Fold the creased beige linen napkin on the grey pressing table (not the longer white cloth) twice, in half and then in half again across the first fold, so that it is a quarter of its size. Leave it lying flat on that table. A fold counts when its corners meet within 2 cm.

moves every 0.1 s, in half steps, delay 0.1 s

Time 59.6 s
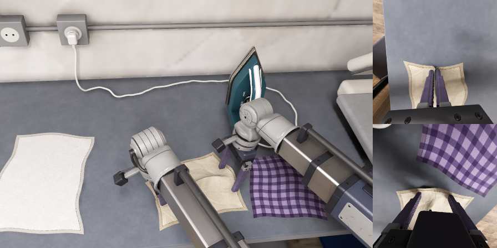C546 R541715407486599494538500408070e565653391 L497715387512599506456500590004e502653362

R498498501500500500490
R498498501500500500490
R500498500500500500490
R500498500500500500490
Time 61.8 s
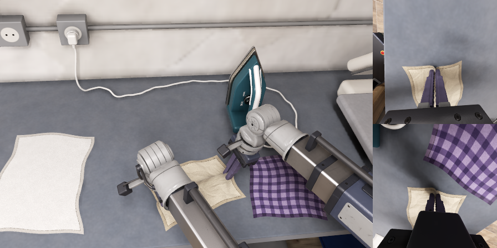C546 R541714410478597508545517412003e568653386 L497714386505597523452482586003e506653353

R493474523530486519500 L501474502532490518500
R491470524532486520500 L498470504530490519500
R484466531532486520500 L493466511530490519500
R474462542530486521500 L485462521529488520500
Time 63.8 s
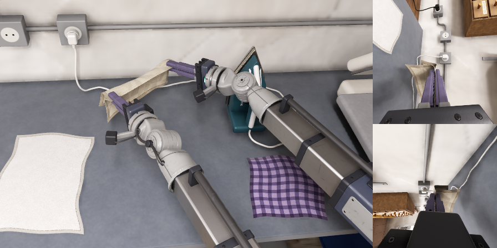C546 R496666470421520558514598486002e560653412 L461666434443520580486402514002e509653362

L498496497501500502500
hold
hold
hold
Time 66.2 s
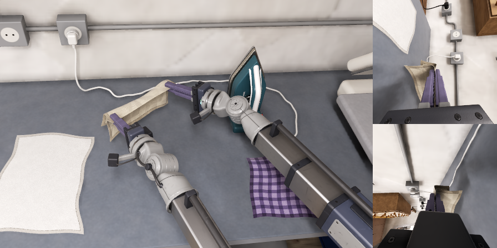C546 R496688470421520557514598485002e559674413 L461688435443520580486402514002e508674363

R502528499e502538499 L498530497e502538499
hold
hold
hold
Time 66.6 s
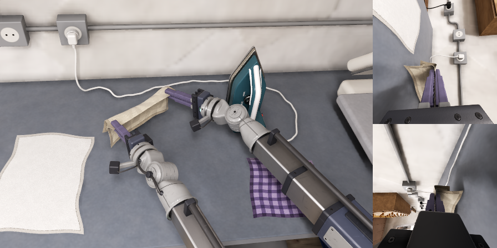C546 R496694470420518557513598486002e559682413 L461693435443518580487402513002e508682363

hold
hold
hold
hold
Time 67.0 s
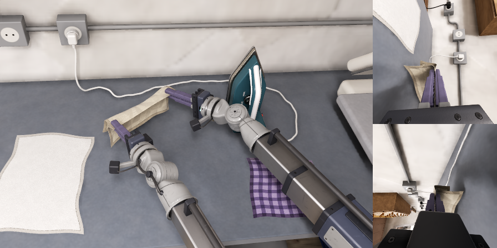C546 R496693470420519557513598486002e559681413 L461693435443518580487402513002e508681363

hold
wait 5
R511504488498500497500 L509504485498498497500
R523512476497500495500 L523512472494498494500
R540522461492500491500 L537524458492500491500
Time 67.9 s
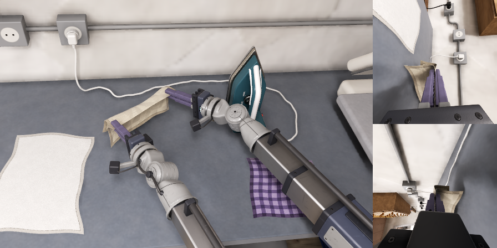C546 R497694470420519557513598486002e560681413 L461694434443519580486402513002e509681362

R549532451488500489500 L548534449487500487500
R555540445486502485500 L552540444486500485500
R555546445482502483500 L554546443483500484500
R554550447481500481500 L553550446481500481500
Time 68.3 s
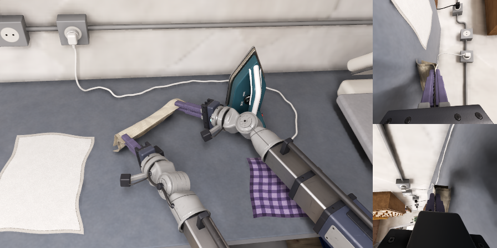C546 R505700461422529556520596479002e567681405 L470700425445529578479404520002e516681354

R554552450481500481500 L552552447481500481500
R545544458484500482500 L543546455482500483500
R532534468486500485500 L531536467485500488500
R517522482 L516522481490500492500
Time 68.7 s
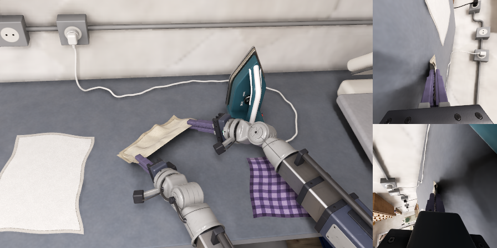C546 R515709451426544551531590468002e574681397 L480709415449544574468410531002e523681346

hold
hold
hold
hold
L501496497500498500510
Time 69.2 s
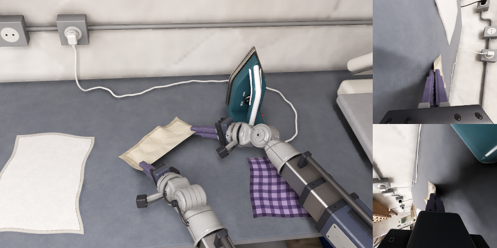C546 R517712449428548550534587465002e575681396 L482712413451548572466413534002e524681345

L501494497501498502500
L500492496501500502500
L497494495501502502500
L492494486501506502500
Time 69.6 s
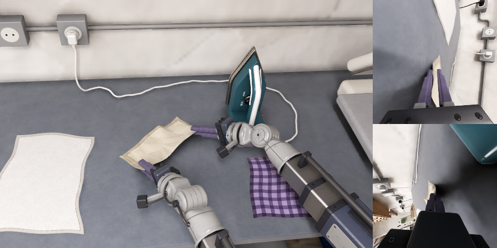C546 R517712449428548550534587465002e575681396 L482711413450547573467412533012e524681345

L484494475501512502500
L477494463501520502500
L475488464504526502496
L486472478511530507500
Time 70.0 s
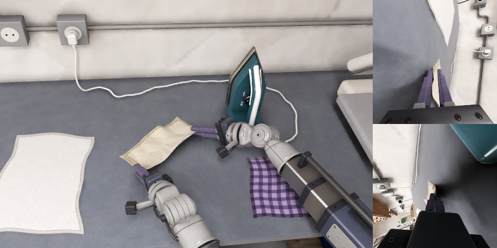C546 R517712449428548550534587465002e575681396 L478710408457545578471411536012e519681339

L501460497516530511495
L514458515516530511500
L524466527514532508495
L538476542509536504500
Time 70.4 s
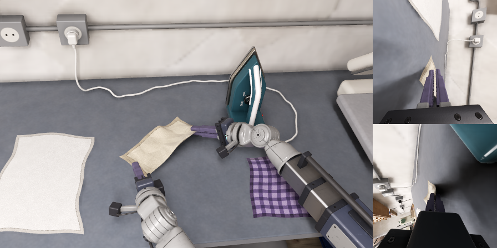C546 R517712449428548550534587465002e575681396 L478704408472535589484407532000e511681331

L546486551506538501500
L551496555501538502500
L551502555498538501500
L553510554494538501500
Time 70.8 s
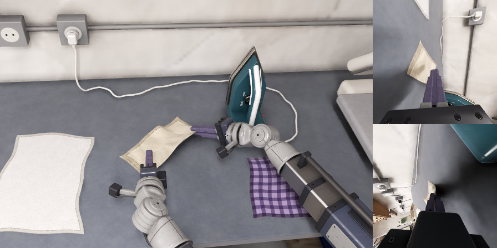C546 R517712449428548550535587465002e575681396 L488702418495532595493405532000e506681337

L549520549488536500500
L536532534482528497500
L521542518477518493500
L508544505476508496500
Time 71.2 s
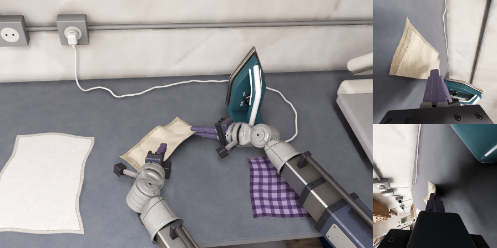C546 R517712449428548550535587465002e575681396 L496707427516541590500409541000e501681349

L503536501479502501500
L499520498488498503500
hold
R499492498508500497500 L499502498
